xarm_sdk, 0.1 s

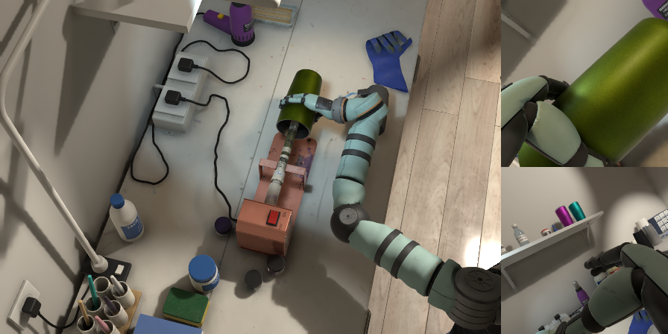R 496 -116 308, 33 94 -5, 91 -30 29, 81, tips 13 -10 103, 18 89 104, 3 89 105. L 795 262 79, 40 38 -83, -60 -57 -55, 81, tips 13 6 104, 18 -90 103, 3 -88 105. Camera -51 797 1566, 45 -20 -87, -50 -87 -5
right.set_servo_cartesian([496.4, -115.5, 307.9, 99.5, -73.0, 151.7])
right.set_gripper_position(850)
right.move_thumb(12.6, -10.2, 103.3)
right.move_index(17.8, 89.0, 104.3)
right.move_middle(3.4, 89.5, 105.3)
left.set_servo_cartesian([795.1, 261.9, 78.6, -146.5, 0.0, -46.5])
left.set_gripper_position(850)
left.move_thumb(13.1, 6.4, 103.8)
left.move_index(17.8, -90.2, 102.7)
left.move_middle(3.3, -88.5, 105.3)

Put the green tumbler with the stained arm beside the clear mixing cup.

right.set_servo_cartesian([496.3, -115.5, 307.9, 99.3, -73.0, 151.9])
left.set_servo_cartesian([796.0, 262.4, 79.4, -143.3, 0.3, -46.5])
left.set_gripper_position(713)
left.move_thumb(12.1, -31.6, 101.8)
left.move_index(17.7, -58.2, 106.7)
left.move_middle(3.3, -65.3, 105.3)
